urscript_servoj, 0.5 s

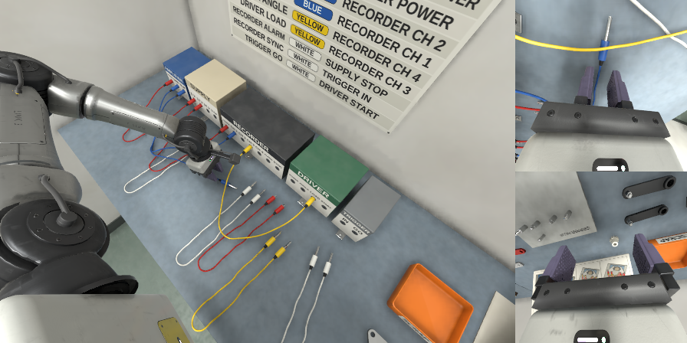R joints 8 84 -23 122 77 -81 35, 356 -446 957, 0 0 -100, 0 100 0, 94. L joints 32 87 -69 126 -109 52 -27, 313 395 873, 8 -19 -98, -93 -38 0, 25. Torso joints 379. Base. Head 50 62. Camera 201 49 1509, 30 36 -88, 77 -64 0
servoj([0.1438, 1.4601, -0.4017, 2.1361, 1.3375, -1.4162, 0.6122]) # right
rq_move(0) # right
servoj([0.5670, 1.5156, -1.1974, 2.1933, -1.9085, 0.9136, -0.4640]) # left
rq_move(187) # left
set_torso([0.379])
set_base([0.000, 0.000, 0.0000])
set_head([0.8713, 1.0807])

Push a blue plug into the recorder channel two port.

servoj([0.1433, 1.4609, -0.4015, 2.1360, 1.3380, -1.4153, 0.6119]) # right
servoj([0.5337, 1.4663, -1.2196, 2.1488, -1.9634, 0.8813, -0.4528]) # left
set_base([0.000, 0.000, 0.0002])
